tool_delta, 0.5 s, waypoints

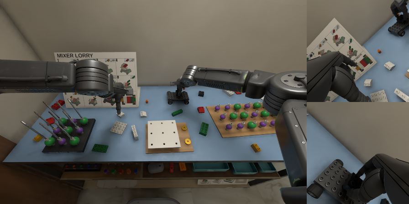R 150 458 529, 1 100 1, -2 -1 100, 16, tips 13 18 104, 12 57 105, 5 38 53, -9 36 47, -18 35 43. L -127 333 322, 0 100 0, 0 0 -100, 61, tips 13 11 103, 13 -89 104, 5 -37 62, -8 -33 56, -18 -32 50. Base. Head 0 46. Camera 520, 0 72 70, 100 0 0

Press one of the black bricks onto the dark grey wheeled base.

R501500513500500500485t502520495i504481493m500500500r500500500l500500500 L500500500500500500499t500500500i500500500m500500501r500500500l500500500 B500500500
